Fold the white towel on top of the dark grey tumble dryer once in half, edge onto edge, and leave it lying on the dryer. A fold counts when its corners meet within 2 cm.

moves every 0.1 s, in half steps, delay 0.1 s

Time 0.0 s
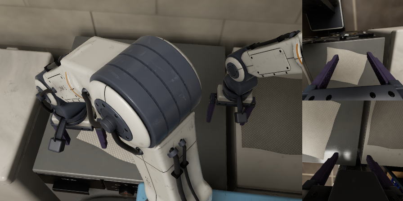C558 R546704358500600500599500488080e573586315 L456683332500600500401500511080e496572294

hold
R498500501500498500500 L500500504500504500500
R494502502500494500500 L500502511500510500500
R487504505500486500500 L500508526500520500500
R478506509500478500500 L500514541500534500500
R467512514500468500500 L499522561500550500500
R459518515500458500500 L499532576500564500500
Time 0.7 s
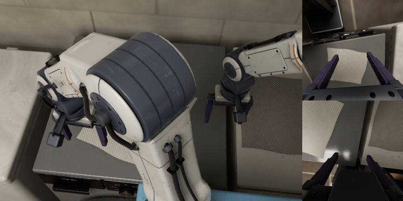C558 R544704359500600500600500498080e571588316 L456685337500600500403500525080e493573299

R451524518500450500500 L498544590500574500500
R448530521500446500500 L498554596500580500500
R446536522500446500500 L497562598502582499500
R446538522500446500500 L498568600502584499500
R446540520500446500500 L498572600502584499500
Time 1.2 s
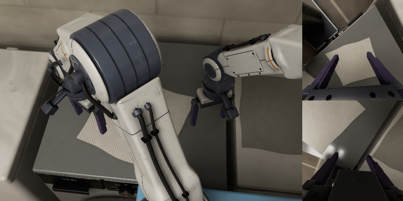C558 R534710363500600500595500531080e565594320 L455694354500600499428501569080e486579313

R446540520500444500500 L500574600502584499500
R448542521500444500500 L500574600503582501500
R448542521501444502500 L498576600503582501500
R448544521501446502500 L497576598503582501500
R447544519501448502500 L498578596500582500500
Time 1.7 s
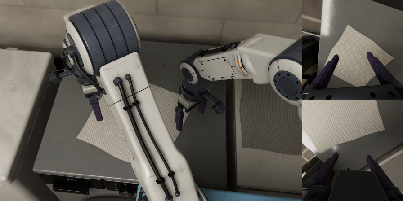C558 R522719368500600500571500570080e555607326 L455712378500600500488500599080e479596336

R451542518500452500500 L499576587502574499500
R459538515500458500500 L499570576502564499500
R469530513500468500500 L499556556502548499500
R480522508500478500500 L499538539503534501500
R489514505 L498522522503518501500
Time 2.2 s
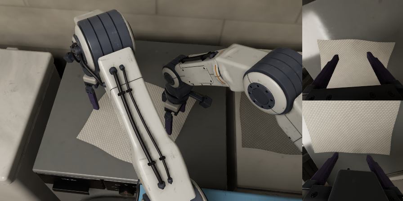C558 R513727371500600500547500588080e550617329 L455726394501600499535500594080e477610347

R494506502500494500500 L500510511
L502504504500502500500
hold
hold
R502504499 L500502500
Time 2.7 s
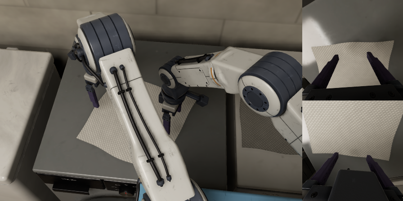C558 R511729372500600500542500591080e549619329 L455729397500600500542500591080e477614350

R502524499 L499522498
R500546500501500502500 L499544498
R500562500 L499560498
R499562498 L501562497
R499550498 L499550498
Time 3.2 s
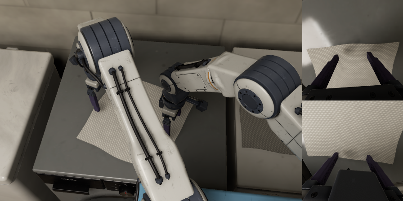C558 R511737372500600500542500591080e548623331 L455736397500600500542500591080e476618351

R500534500 L500534500
R498516501 L500516500
hold
R500502500
hold
L500500500
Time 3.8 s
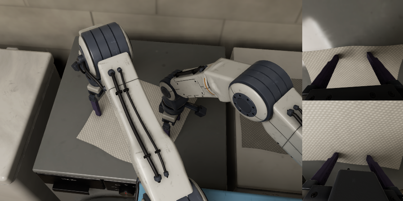C558 R511742372500600500542500591080e547628332 L455742397500600500542500591080e475623353

hold
R500502500 L500502500
L500506500
R500504500 L500508500
L500508500
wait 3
R504506498 L498506501
R506506498500500500490 L494506502500500500490
R506504500500500500490 L495506504500500500490
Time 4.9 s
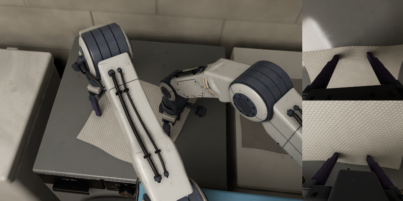C558 R511742372499600500542500591080e547628332 L455743397500600500542500591080e475623353

R507504501500500500490 L498504505500500500490
R507506501499500498490 L499504507501500502490
R508506503499500498490 L499506507501500502490
R508506503499500498490 L499504507501500502490
R510506503499500498490 L499504507500500500490
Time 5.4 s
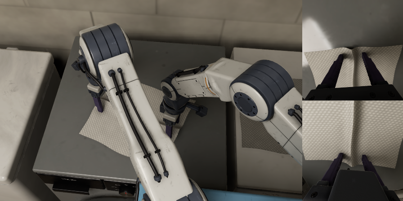C558 R512742372499600501542500591051e547628332 L454743398500600500542500591050e475624354

R510506503499500498490 L499506507500500500490
R510508503499500498490 L499506509500500500490
R508508503499500498490 L499504509501500502490
R508508503499500498490 L499504509501500502490
R510506504499500498490 L499506507501500502490
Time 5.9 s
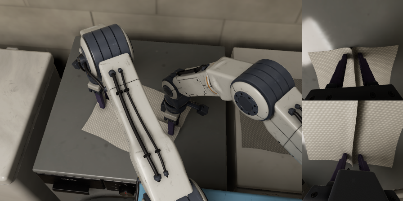C558 R513742373499600501542500591024e548628333 L455743399500600500542500591023e475625354

R510506503499500498490 L499506507500500500490
R509508501499500498490 L498506505500500500490
R506508500499500498493 L499506503500500500493
R506508500500500500494 L499506503500500500494
L500506500
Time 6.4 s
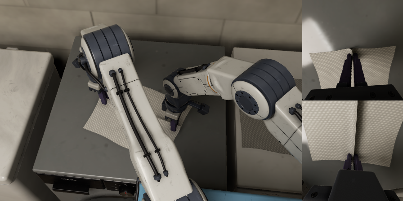C558 R513742374499600501542500591004e548628333 L455743400500600500542500591003e475625354

hold
hold
R505492502 L502490504
R507472506 L503472507
R511438517 L508438520
R516410528 L513408531
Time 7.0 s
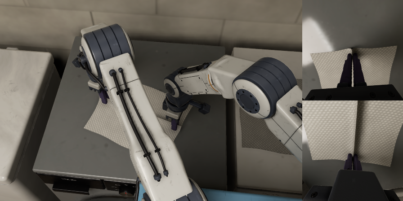C558 R514741374499600501542500591003e549627333 L455741400500600499542500591003e476624354

R523394545 L519392546
R526388554 L523386556
R530386563 L528384564
R532392567497502499500 L530388568
R528412558 L527406560
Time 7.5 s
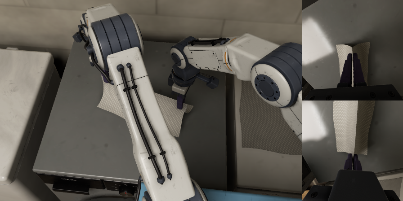C558 R519717385499600501542500591003e557615333 L460717411500600500542500591003e482615353

R523436545499500498500 L521432546
R514464524 L511462528
hold
hold
hold
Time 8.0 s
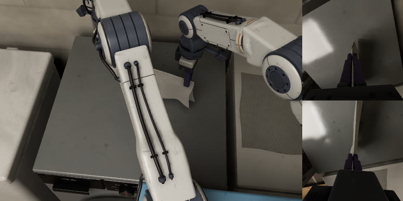C558 R522706392499600500542500591003e560615335 L463706419500600499542500591003e484616354

hold
hold
hold
R495510489 L494508490
R489522474 L486520477
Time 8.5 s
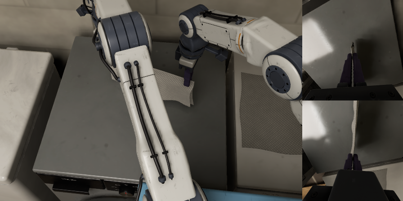C558 R523706393499600500542500591003e560615335 L463706419500600499542500591003e484616354

R478544451 L475542454
R469564430 L466562432
R463578414 L459578415
R458584407 L456582408
R456586403 L455586406
